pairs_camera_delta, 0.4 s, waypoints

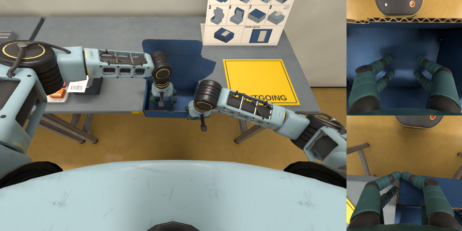R 98 -5 634, -1 24 97, -99 10 -3, 0, tips 19 -14 129, 19 2 127, -19 4 127, -19 -21 131. L -43 -67 667, 0 41 91, -100 -3 1, 44, tips 18 31 131, 19 -30 131, -19 -29 131, -19 30 131. Base. Head 0 66. Camera 1419, 0 -41 -91

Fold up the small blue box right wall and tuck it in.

R: position x=-4 y=-2 z=+1 rotation rx=+0.0 ry=-0.5 rz=-0.2 grip=+36 thumb thumb_x=+0 thumb_y=-9 thumb_z=+2 index index_x=+0 index_y=+27 index_z=+4 middle middle_x=+0 middle_y=+18 middle_z=+3 ring ring_x=+0 ring_y=-2 ring_z=+1 | L: position x=-1 y=+4 z=+9 rotation rx=+0.1 ry=+0.2 rz=+0.1 grip=-3 thumb thumb_x=+0 thumb_y=-4 thumb_z=+1 index index_x=+0 index_y=-1 index_z=+1 middle middle_x=+0 middle_y=-1 middle_z=+0 ring ring_x=+0 ring_y=+2 ring_z=+1 | base forward=+0 left=+0 turn_left=+0.0
